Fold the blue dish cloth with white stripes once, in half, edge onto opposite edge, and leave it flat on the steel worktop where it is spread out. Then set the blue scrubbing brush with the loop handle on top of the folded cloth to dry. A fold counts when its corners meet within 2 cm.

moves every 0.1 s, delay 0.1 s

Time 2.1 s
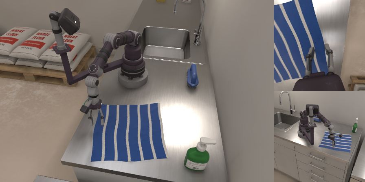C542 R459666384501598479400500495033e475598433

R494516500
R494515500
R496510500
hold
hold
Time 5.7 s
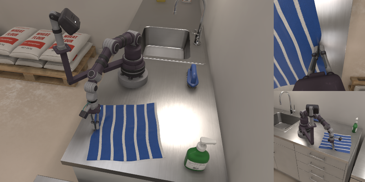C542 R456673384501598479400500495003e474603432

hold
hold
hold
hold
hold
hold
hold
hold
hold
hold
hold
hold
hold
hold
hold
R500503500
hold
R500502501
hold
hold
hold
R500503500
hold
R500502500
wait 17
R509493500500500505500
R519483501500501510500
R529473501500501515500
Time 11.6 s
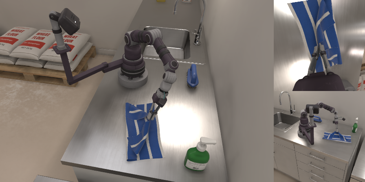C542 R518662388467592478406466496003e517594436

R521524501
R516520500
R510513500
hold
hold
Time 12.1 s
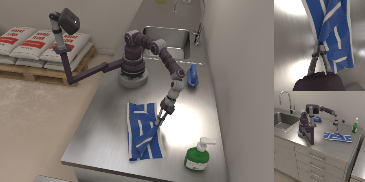C542 R526671388467592478406466496003e523605435

hold
hold
R501499500500500500506
R503498500500500500513
R504498500
R504497500500500500509
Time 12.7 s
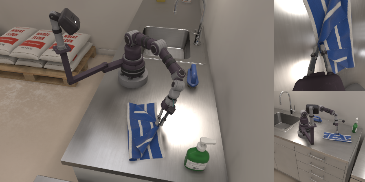C542 R527670388468592478406466496011e524605435

R502496500
R500493500501499500500
R496486503503494498500
R490480506506489496503
R481481510508484494500
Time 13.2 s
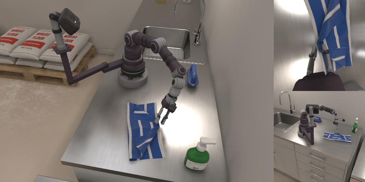C542 R526667389470593478406467492018e523603436

R473486512509482493500
R467493513510481493500
R465497513510481493503
R464499513510482493500
R465500513509482493500
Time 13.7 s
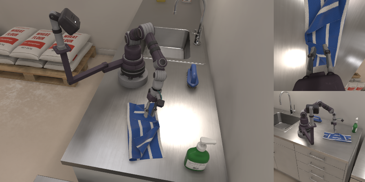C542 R513662394485598486410481461023e510588436

R465501512509482493500
R466503512510482493500
R473508509509484494500
R481512507507487495500
R490510504504492497500
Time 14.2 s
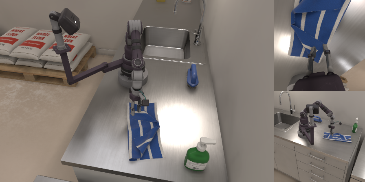C542 R499664399498600498422497437023e498584436

hold
R499501500
hold
hold
R498507500500501500500
R497514500500502500500
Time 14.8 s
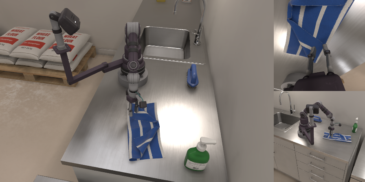C542 R497666399500600500426500433023e496586435

R497518500
R498515500
R499509500
R499504500500500500495
R498501499
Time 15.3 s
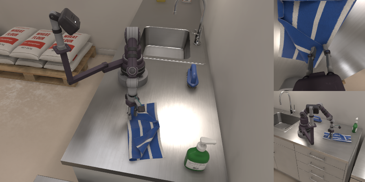C542 R496672399500600500425500434023e496590432

R497500499500500500489
R497500498
R498500497
hold
hold
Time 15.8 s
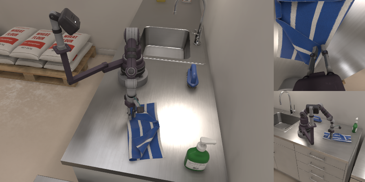C542 R495672399500600500425500434012e495590432

hold
R500500500500500500494
R500500500500500500494
R500500500500500500494
hold
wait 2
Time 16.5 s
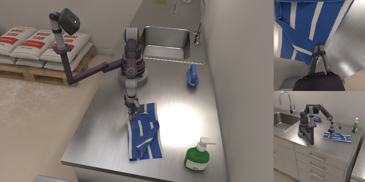C542 R495672398500600500425500434000e495590432

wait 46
R501495501500500500509
R501491501500500500523
R502490502
R503492502
R502495502
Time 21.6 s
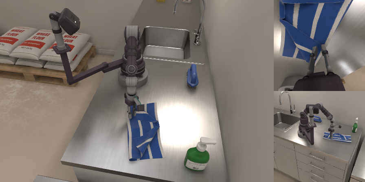C542 R496669399500600500424500434017e496589433

hold
hold
hold
R500504499
R500509499500499500500
R500511499
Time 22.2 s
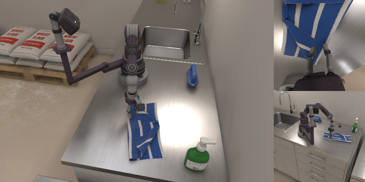C542 R496669399500600500425500434024e496588433

R500510499
R500507500
R499503500500500500494
R498501499
R497500499500500500490
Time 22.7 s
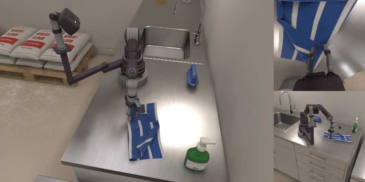C542 R496673399500600500425500434024e496590432

R498500498500500500490
R498500497500500500492
hold
hold
hold
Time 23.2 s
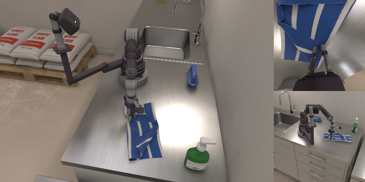C542 R495672398500600500425500434010e495591431

R500500500500500500495
R500500500500500500495
hold
hold
hold
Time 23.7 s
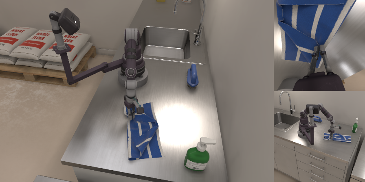C542 R495672398500600500425500434003e495591431

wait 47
R500499500
R500498500500500500515
R500498500
hold
hold
hold
hold
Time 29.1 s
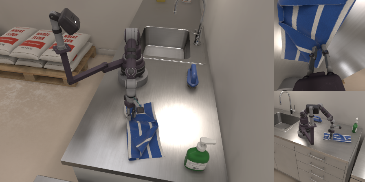C542 R495672398500600500425501434018e495591432

hold
R500498500
R500496500
hold
hold
hold
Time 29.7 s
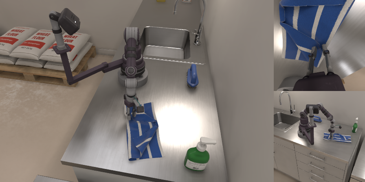C542 R495671398500600500425500434018e495590432

R500501500
R500502500500500500493
hold
R499501501
hold
R500500501500500500488
R500500500
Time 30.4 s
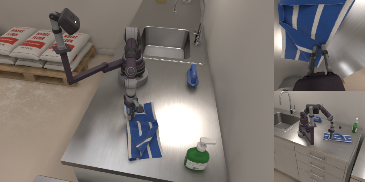C542 R495671398500600500425500434011e495590432

hold
hold
hold
hold
hold
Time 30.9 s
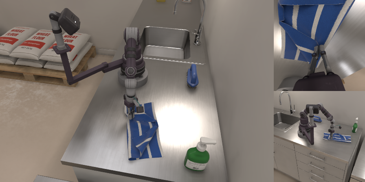C542 R495671398500600500425500434002e495590432

hold
R504494504500498500500
R509487508500495500500
R511485509500494500500
R509487508500495500500
R505492505500497500500
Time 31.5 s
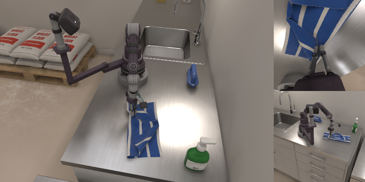C542 R498667401500600500429500430002e497587434

hold
hold
hold
R496506498
R492512496
R490516495
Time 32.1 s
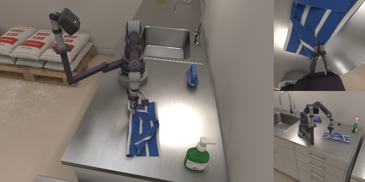C542 R498666401500600500430500429002e497585435

R491515496500500500517
R494510497
hold
hold
hold
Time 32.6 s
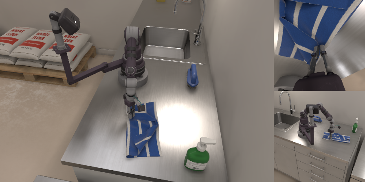C542 R495672400500600500430500429007e496590432

hold
hold
hold
R500501500502500498500
R500502500504500496500
R500503499
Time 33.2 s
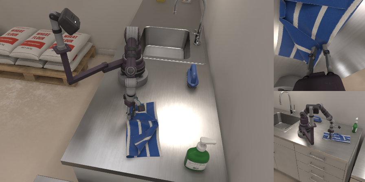C542 R495672400501600501430501429019e495590432

R500503500502500498506
R501502501500500500500
R502501502499500501512
R503501503
R503501504500500501508
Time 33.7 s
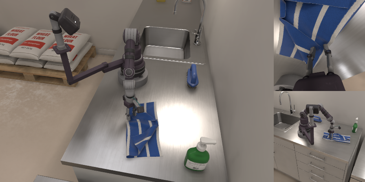C542 R495673400503600503430505429030e495591431

R503501504
R503502504500500500510
R504502503499500500500
R504502503499500500510
R504502503
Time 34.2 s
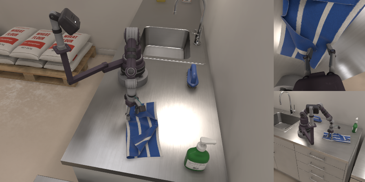C542 R497673401502600503430503429045e496590432

R503502503
hold
hold
hold
R500500501498500502500e499498501
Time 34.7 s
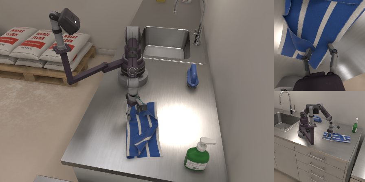C542 R498673402502600502430503429052e496589432

R500499501496500504490
R502498502
R503498503498500502490
R504498504499500501500
R504499504499500501490
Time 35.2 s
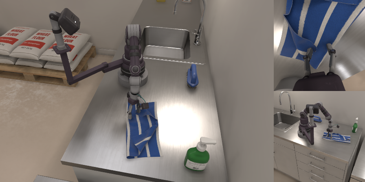C542 R498673403498600498430497429042e497588433

R504499504499500501490
R504499504500500501490
R504499504499500501490
R504500504499500501490
R504500504498500502490
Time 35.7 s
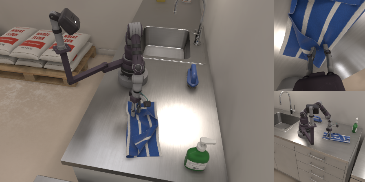C542 R500672405497600497430495429021e498586434

R504500504498500502493
R503500503
R502500502
hold
R501500501
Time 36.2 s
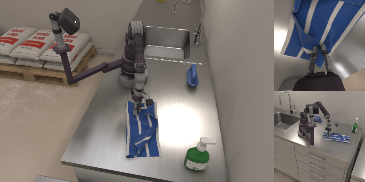C542 R502672407495600494430492429011e500585435

hold
R500500500500500500494
R500500500500500500494
R500500500500500500494
hold
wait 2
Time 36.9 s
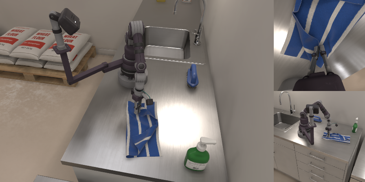C542 R502672407495600495430492429003e500585435

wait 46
R506491505503505497500
R514482511504510496500
R523478518502510499500
R529480523497507504500
R533489527493503509500
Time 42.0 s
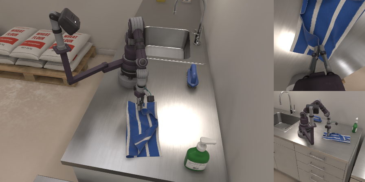C542 R506667410497600498424496435003e500581439

R534498528491501511500
R533509528491500511500
R531516526492500509500
R525519521495499506500
R519517515
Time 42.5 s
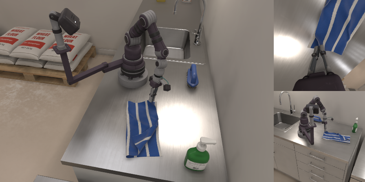C542 R520667422482597485424477439003e513580445

R511511508
R505505504
hold
hold
hold
